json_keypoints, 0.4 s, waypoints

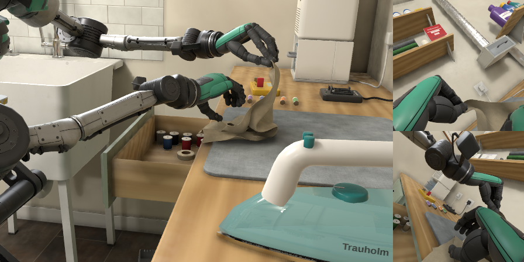R 535 245 216, 40 55 -73, 44 59 68, 31, tips 15 24 124, 21 69 126, 4 70 126, -13 71 122, -27 72 109. L 628 246 333, 77 -37 -52, -47 23 -86, 0, tips 22 -43 124, 17 -52 126, 5 -43 122, -13 -47 121, -28 -49 109. Camera 607 -720 471, -13 94 -31, 99 15 3
{"right": {"points": [487.6, 178.8, 304.0, 524.2, 229.6, 198.5, 546.7, 259.7, 233.1], "thumb": [15.1, 23.5, 124.2], "index": [20.7, 69.5, 125.6], "middle": [3.7, 69.7, 125.8], "ring": [-12.6, 70.9, 121.9], "little": [-27.2, 72.3, 109.2]}, "left": {"points": [536.0, 290.8, 395.2, 623.7, 248.1, 324.6, 633.0, 243.5, 341.7], "thumb": [22.3, -43.2, 123.7], "index": [16.6, -51.6, 125.5], "middle": [4.7, -43.5, 122.2], "ring": [-12.7, -46.8, 121.3], "little": [-27.6, -49.2, 109.1]}}

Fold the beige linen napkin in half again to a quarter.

{"right": {"points": [490.8, 181.7, 300.8, 527.6, 232.5, 195.3, 550.1, 262.6, 230.1], "thumb": [15.4, 23.5, 124.9], "index": [20.7, 69.7, 125.7], "middle": [3.7, 68.8, 125.1], "little": [-27.3, 72.0, 109.6]}, "left": {"points": [535.9, 290.8, 395.3, 623.5, 248.0, 324.7, 632.8, 243.5, 341.8], "thumb": [18.2, -62.2, 115.0], "index": [19.7, -35.7, 119.8], "middle": [4.7, -43.0, 122.0], "ring": [-12.6, -47.1, 121.6], "little": [-27.6, -49.8, 109.2]}}
